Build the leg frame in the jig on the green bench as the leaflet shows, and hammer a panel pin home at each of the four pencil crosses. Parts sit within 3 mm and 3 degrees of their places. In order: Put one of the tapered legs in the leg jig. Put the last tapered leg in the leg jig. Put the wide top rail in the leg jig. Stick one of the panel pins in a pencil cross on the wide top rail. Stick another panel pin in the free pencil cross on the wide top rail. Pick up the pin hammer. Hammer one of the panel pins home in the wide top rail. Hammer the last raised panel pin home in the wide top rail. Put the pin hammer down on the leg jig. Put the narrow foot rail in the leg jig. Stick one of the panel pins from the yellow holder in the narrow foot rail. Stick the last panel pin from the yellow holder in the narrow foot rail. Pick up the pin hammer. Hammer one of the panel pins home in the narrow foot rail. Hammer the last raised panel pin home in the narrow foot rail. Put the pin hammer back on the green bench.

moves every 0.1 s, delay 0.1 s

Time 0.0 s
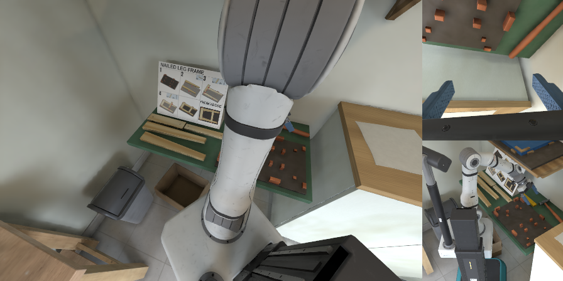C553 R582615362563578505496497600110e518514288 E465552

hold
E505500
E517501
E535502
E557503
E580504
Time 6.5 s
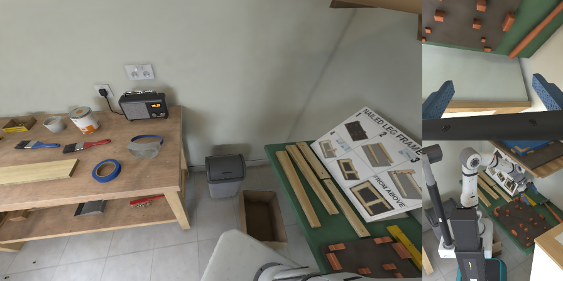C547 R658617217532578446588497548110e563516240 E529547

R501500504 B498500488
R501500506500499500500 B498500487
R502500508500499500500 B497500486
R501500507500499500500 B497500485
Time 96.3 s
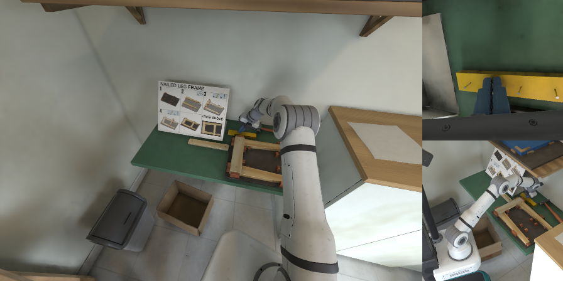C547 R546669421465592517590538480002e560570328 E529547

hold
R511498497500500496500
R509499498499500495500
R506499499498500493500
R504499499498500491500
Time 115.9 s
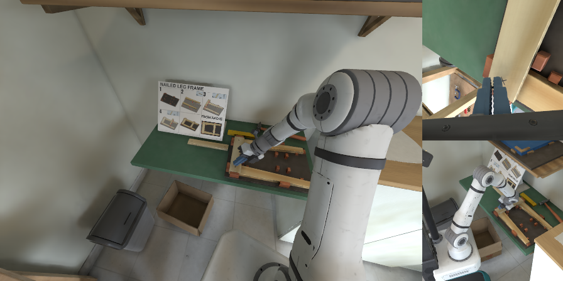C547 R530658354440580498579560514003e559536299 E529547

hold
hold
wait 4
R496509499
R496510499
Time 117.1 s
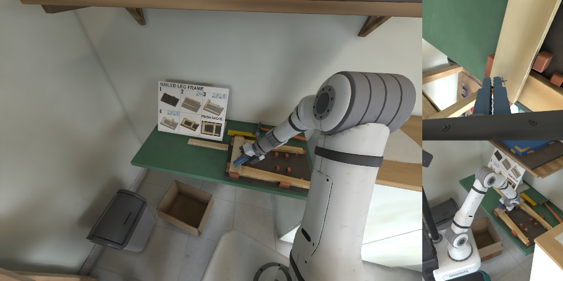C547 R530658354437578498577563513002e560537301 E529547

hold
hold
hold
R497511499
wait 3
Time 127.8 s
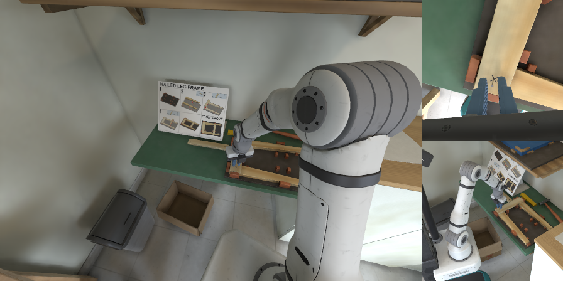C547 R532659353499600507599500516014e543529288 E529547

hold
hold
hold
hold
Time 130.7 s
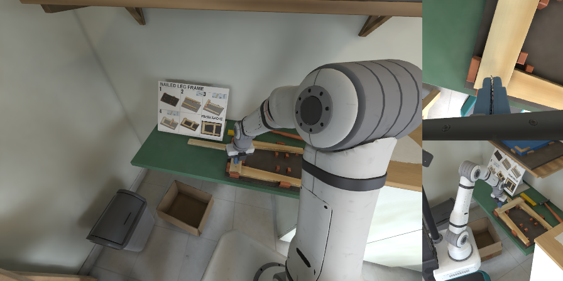C547 R532656354499600508599500516002e544528287 E529547

R500504498
R501508497501500500500
R501508497
R500505499
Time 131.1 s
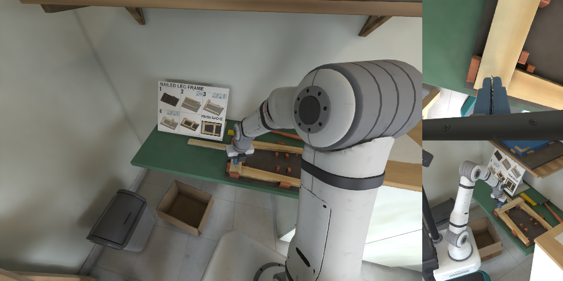C547 R532658354499600508599500516002e543528288 E529547

R500504499
hold
R500502500
hold
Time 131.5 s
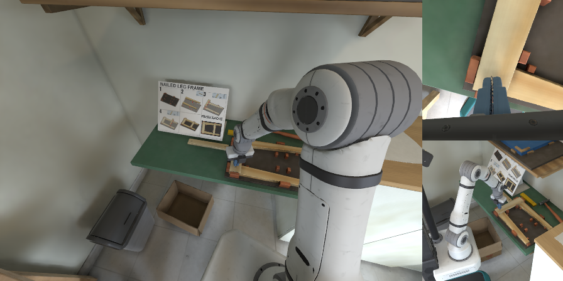C547 R532659354499600509599500516002e543529288 E529547

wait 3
R500503500
R500505499500500502500
R499505499498500507500
R497505499497500513500
R496506499496500516500
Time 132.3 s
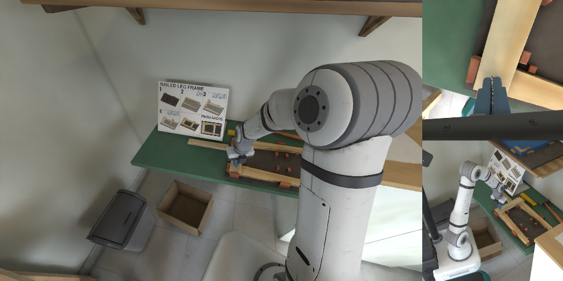C547 R532659354493599508598506516002e545529289 E529547

R495506499497500517500
R495506499497500515500
R496507499498500512500
R496507499498500508500
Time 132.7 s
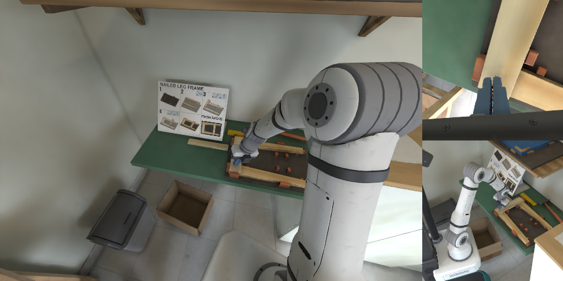C547 R531659354473596504595527516002e550530291 E529547

R496506499499500504500
hold
hold
hold
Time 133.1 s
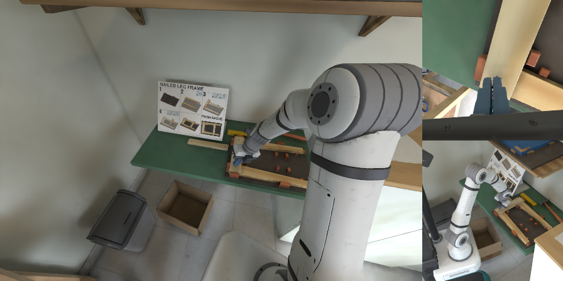C547 R531659354468595504594531515002e551530292 E529547

hold
R496506499498500505500
R495506498498500510500
R496506498497500513500
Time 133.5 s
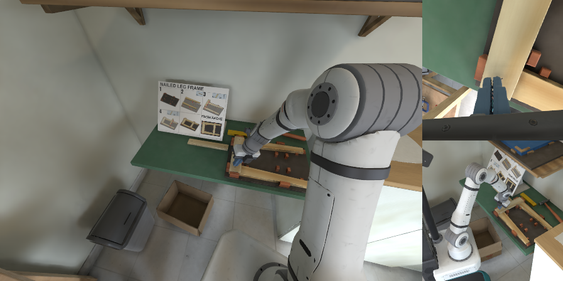C547 R531659354467594504593532515001e551530292 E529547

R496506498497499513500
R496505499497499513500
R497505499498500513500
R497505499498500513500
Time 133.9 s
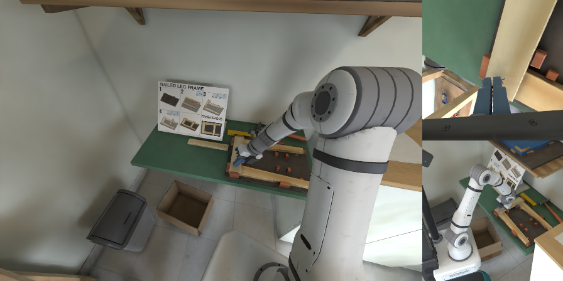C547 R530659353449586500585551514002e557534297 E529547

R497505499498500512500
R497504499498500508500
hold
hold
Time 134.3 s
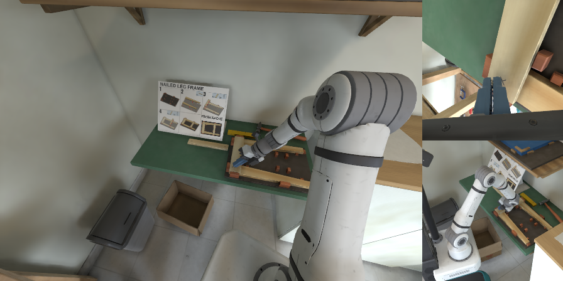C547 R530660353438578499578562513002e560536300 E529547

hold
hold
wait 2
R498499499
R498496500
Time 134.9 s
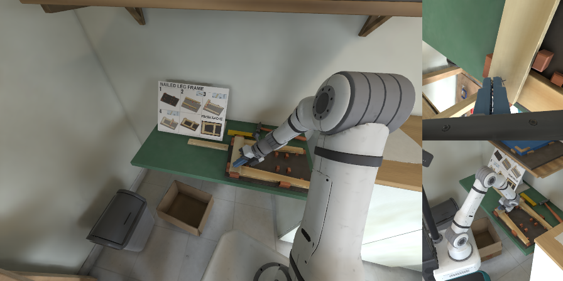C547 R530660353437578499577562513002e560537300 E529547

R499490501
R501485503
R502482512500500498500
R503483523500501497500
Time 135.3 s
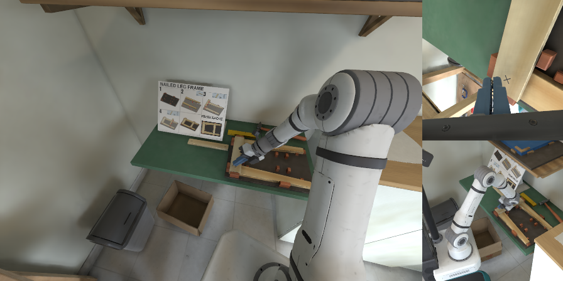C547 R530656354438578499577562513002e559534298 E529547

R505487534499504493500
R509492540499506489500
R510495544499508486500
R509497544499509485500
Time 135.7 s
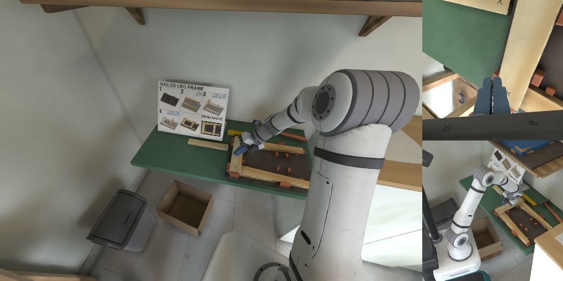C547 R533651368447585501585552507002e557536300 E529547

R510498543499509484500
R511497543500508484500
R511498544500509484500
R510500545499509484500
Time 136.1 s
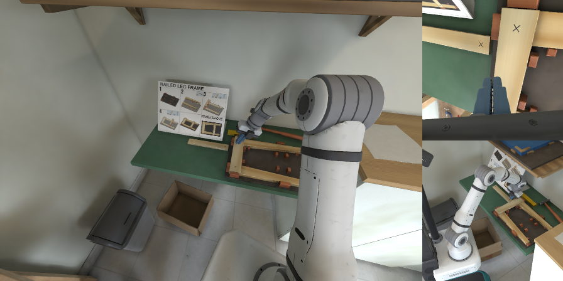C547 R537650384465594504594535497002e554540305 E529547

R510501546499509484500
R511501546499508484500
R512501545500508485500
R511502544500507488500
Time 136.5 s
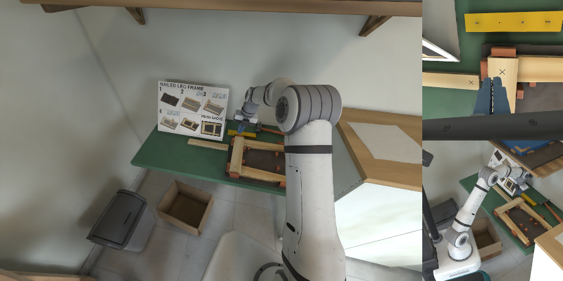C547 R542650405490599505598511483002e549553318 E529547

R509510540500504492500
R507520534500502496500
R505527522500501498500
R503527510
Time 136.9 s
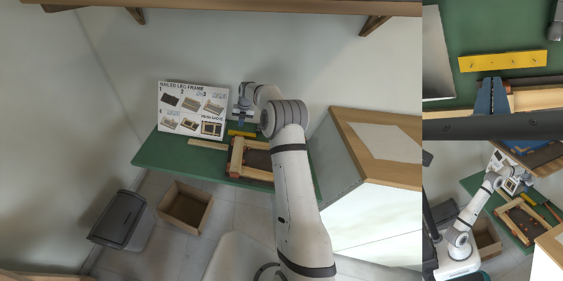C547 R545655420500600505598501478002e548570328 E529547

R501522502
R500516500
R500509500
hold
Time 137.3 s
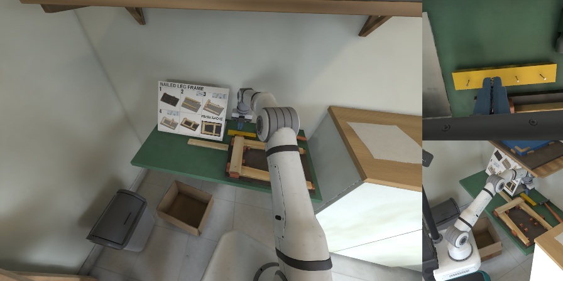C547 R546663421501600505597500478002e548573330 E529547

hold
hold
R499500498500500498500
R498501496499500496500
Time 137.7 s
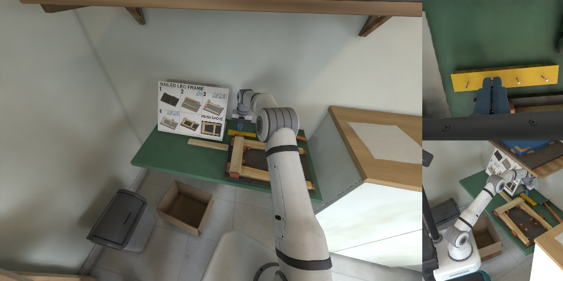C547 R546664421501600505597500478002e548574330 E529547

R498501497499500496500
R499502499
hold
hold
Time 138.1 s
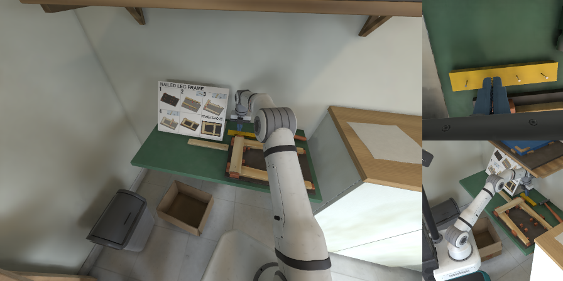C547 R546665420505600504597496478002e547574330 E529547

hold
R500501500
R500502500
R500503499
R500502499
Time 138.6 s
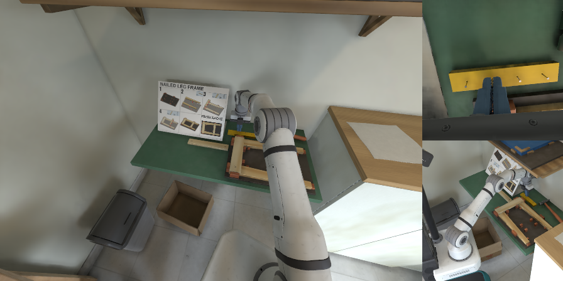C547 R546666420505600504597496478002e547574330 E529547

R500502500
R499502500
hold
hold
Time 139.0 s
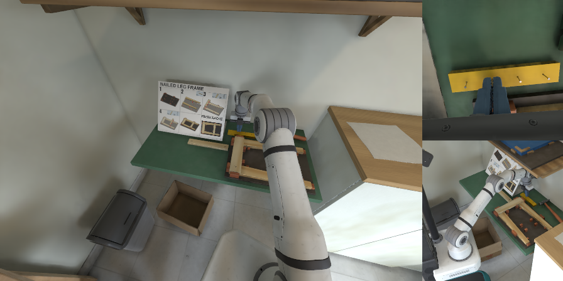C547 R545666421505600504597496478002e547574330 E529547

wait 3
R500500500
R500499500
R500499501
hold
hold
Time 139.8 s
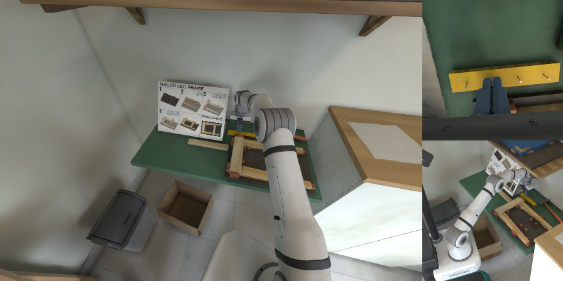C547 R545666421505600504597496478002e547574330 E529547

R500501500
R500502500
R500502500
hold
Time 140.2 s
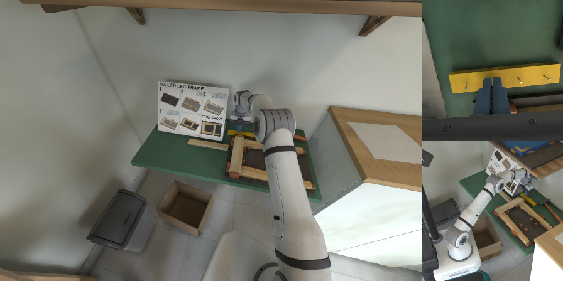C547 R545666421505600504597496478002e547575331 E529547

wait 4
R501501500
R501502500
R500503500
R500503500
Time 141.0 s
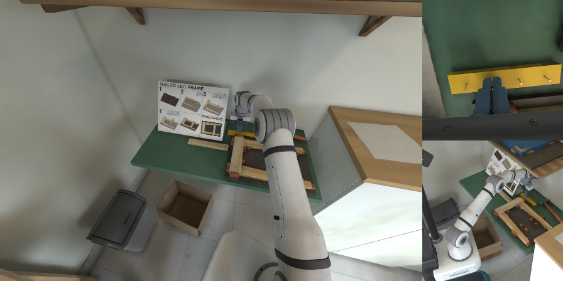C547 R546667421505600504597496478002e547575331 E529547

hold
R500501500
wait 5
R500500500500500500514
R500500500500500500513
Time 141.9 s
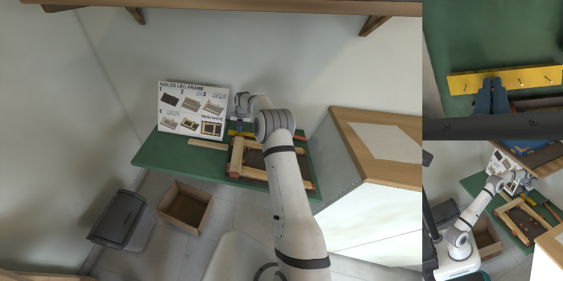C547 R546668421505600504597496478002e547575331 E529547

hold
hold
hold
hold
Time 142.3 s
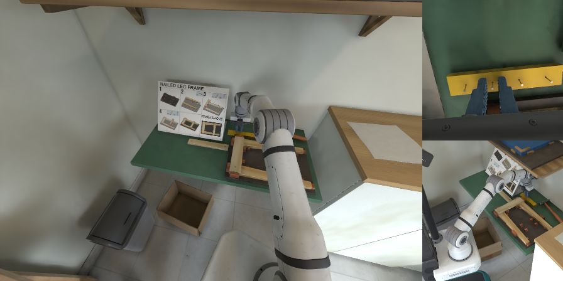C547 R546668421505600504597496478015e547575331 E529547

R500497500
R499493500
R500486500502500501500
R500481501505500503500
R501482501505500503500
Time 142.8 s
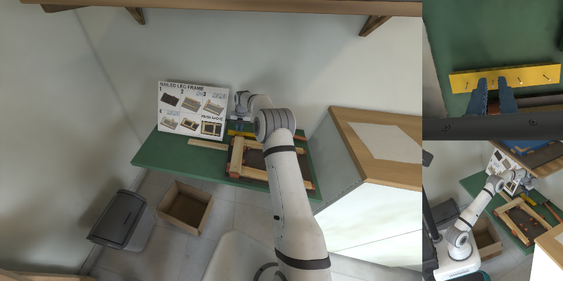C547 R546664421504600506597497478015e547571329 E529547

R501490500
hold
hold
hold
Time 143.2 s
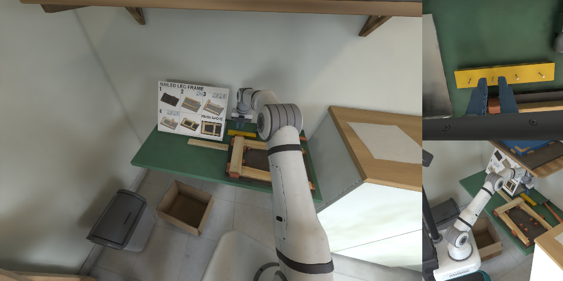C547 R546661421502600509597500478015e548569328 E529547

R499504500
R499508500
R499511500
R500511500
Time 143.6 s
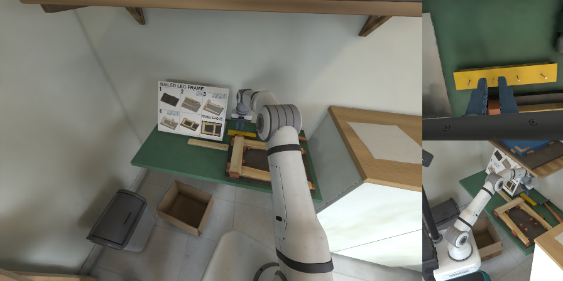C547 R545663421502600509597500478015e548570328 E529547

R500510500
R500507499
R500503499
R500501499
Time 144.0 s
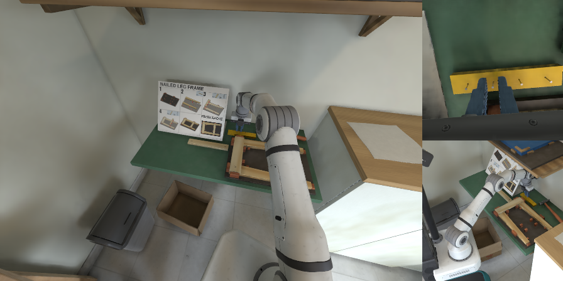C547 R545667421502600509597500478015e548571329 E529547

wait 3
R500500500
R500501500500500501485
hold
R500500500
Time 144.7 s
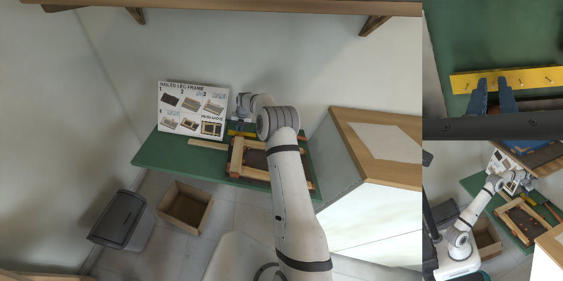C547 R545667421501600509597501478015e548572329 E529547

hold
hold
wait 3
R500498500
R500496500
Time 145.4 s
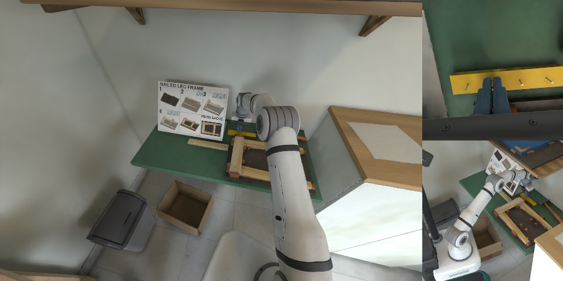C547 R545667421501600509597501478002e548572329 E529547

R500494500
R500493500
R500490500
R500485500
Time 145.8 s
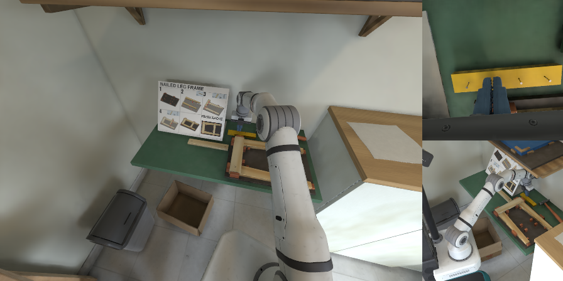C547 R545665421501600509597501478002e548570329 E529547

R500480500
R498476497
R497473486
R495473472500499500500
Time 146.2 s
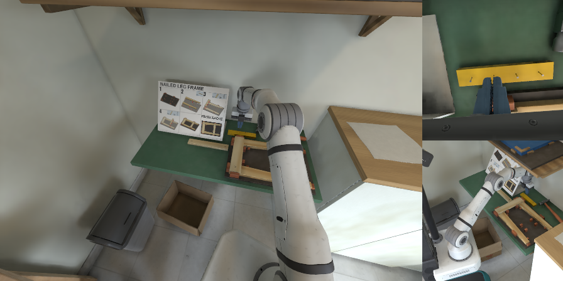C547 R545658421501600509597501478002e548567327 E529547

R493480459500496500500
R490490453499493500500
R489497451498491500500
R489499451498490500500
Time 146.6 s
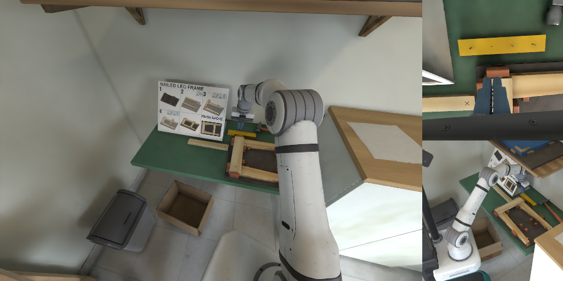C547 R542650407501600510598501483002e547551316 E529547

R490500450498489500500
R491500450498489500500
R491500451498489500500
R492499452498489500500
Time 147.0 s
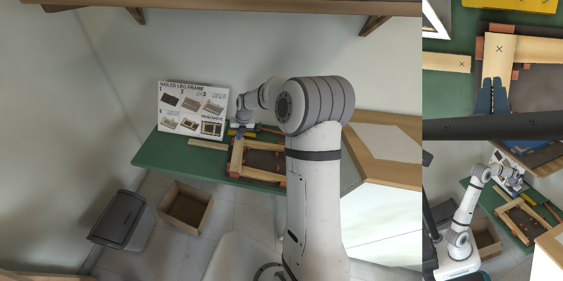C547 R538650384500600507600501499002e545536300 E529547

R492500452499489500500
R492501452499490500500
R492504455499493500500
R493508462499496500500
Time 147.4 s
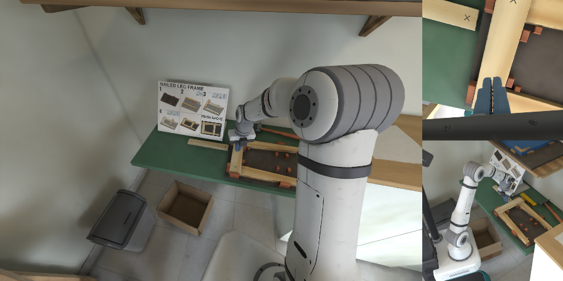C547 R535650366499600506599500513002e545530291 E529547

R495512476
R498514489
R500510498
hold
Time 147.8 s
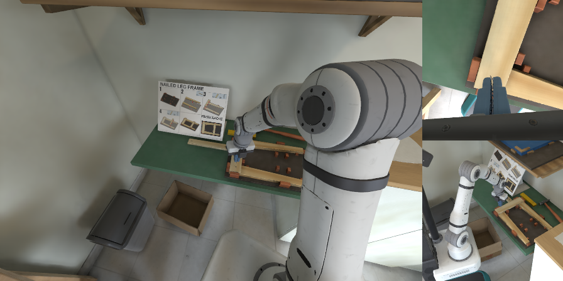C547 R533654355499600506599500516002e544528287 E529547

R500500500
hold
hold
hold
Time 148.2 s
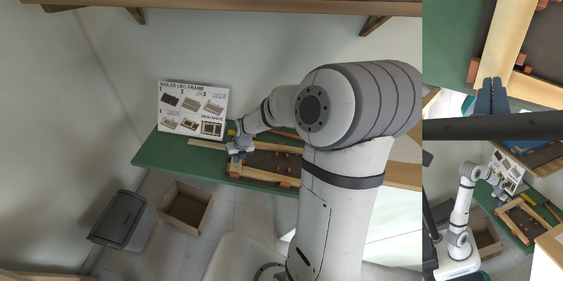C547 R533655355499600506599501516002e544528288 E529547

R499504498498500500500
R498508496497500499500
R498508497
R499505499499500500500
R500503500
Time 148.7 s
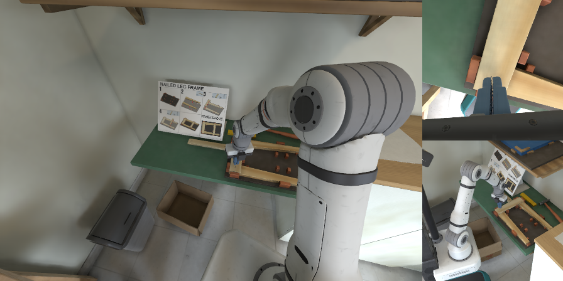C547 R532658354499600503599500516002e543529289 E529547

R500502500
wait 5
R500503500
R499505500500500501500
R498505499499500507500
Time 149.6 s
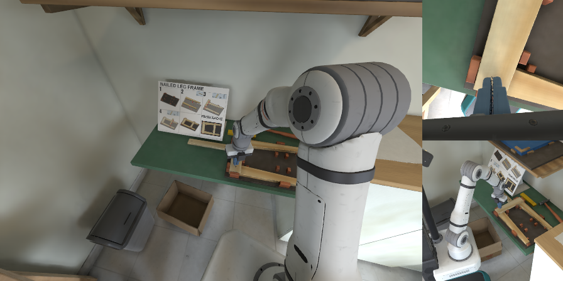C547 R532658354499600503599501516002e543530290 E529547

R497505499497500513500
R497506499496500516500
R497506499497500517500
R497506499498500515500
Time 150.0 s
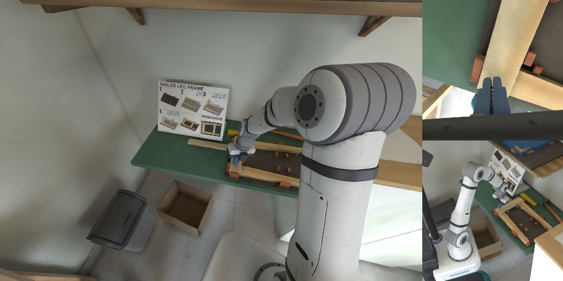C547 R531659354485599500598515516002e546530292 E529547

R497506499498500512500
hold
R498506499499499503500
hold
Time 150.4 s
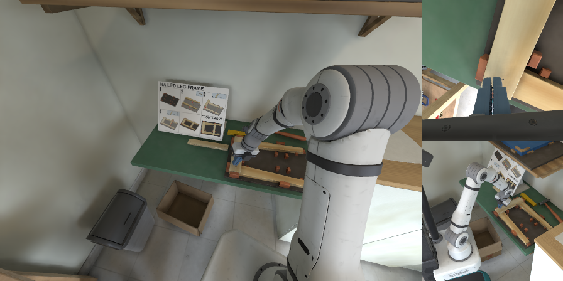C547 R530658354470595498594530515002e550531294 E529547

hold
hold
R497506499499500505500
R497506499498500510500
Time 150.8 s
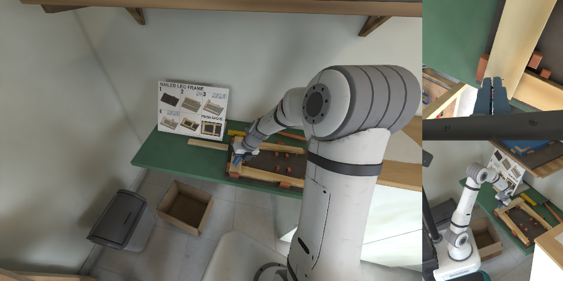C547 R531658354469595497594531516002e551532294 E529547

R498507499498500513500
R498507499497500513500
R498508498497500512500
R497508498497500512500
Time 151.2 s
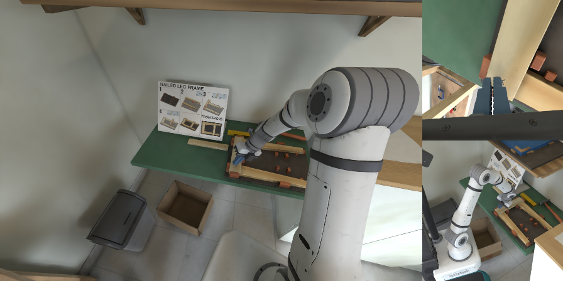C547 R530658354455589495588545515002e554534297 E529547

R497508498498500512500
R498509498498500511500
R498509498498500507500
hold
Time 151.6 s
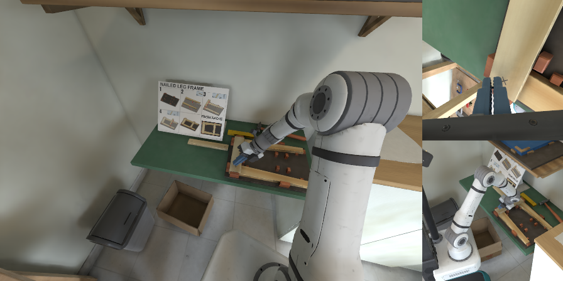C547 R530658354439579493578561513003e560537302 E529547

hold
hold
R498509499
hold
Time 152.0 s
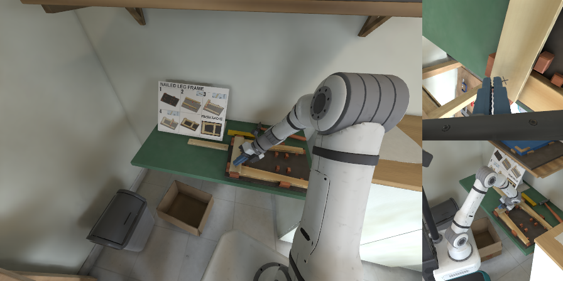C547 R530658354438578492577562513003e560537302 E529547

hold
R498508499
R499508499
hold
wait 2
